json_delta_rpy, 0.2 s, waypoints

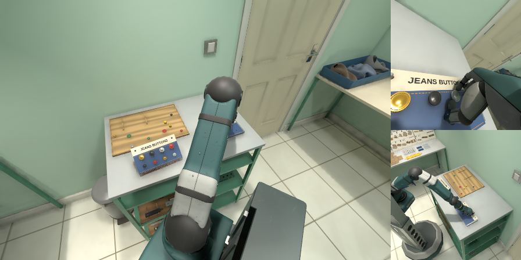R 186 -616 17, 0 0 -100, 18 -98 0, 17, tips 18 24 106, 17 69 107, 7 44 67. Base. Head -60 46. Camera -20 103 748, 35 -60 -72, -87 -50 0

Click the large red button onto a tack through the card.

{"arm": {"position": {"x": 0.9, "y": 0.4, "z": 7.9}, "rotation": {"roll": 0.0, "pitch": -0.1, "yaw": 0.1}, "thumb": {"thumb_x": -0.1, "thumb_y": 0.0, "thumb_z": -0.1}, "index": {"index_x": -0.7, "index_y": -0.6, "index_z": -0.4}, "middle": {"middle_x": 0.0, "middle_y": 0.0, "middle_z": 6.0}}, "base": {"forward": -0.3, "left": 0.0, "turn_left": 0.0}}
